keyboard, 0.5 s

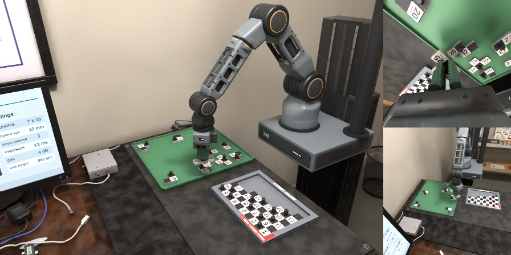R 18 573 924, -1 100 -1, 17 1 99, 11. Base. Camera 1441, -2 45 89, 100 4 0

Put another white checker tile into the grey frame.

> d82 s47 e38 l1 x11
